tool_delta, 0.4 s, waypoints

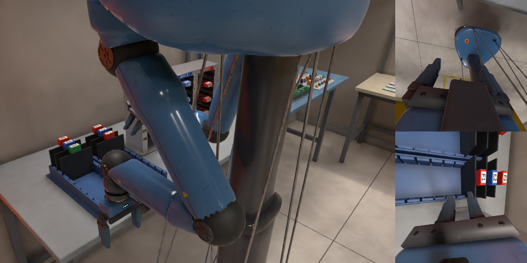R -252 620 1203, -48 88 -3, -78 -41 48, 31. L -178 667 668, 0 100 0, 65 0 76, 94. Base. Camera 792, 2 45 89, 100 -5 0

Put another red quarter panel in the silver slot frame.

R536562529532483521500 L500500500 B500500500
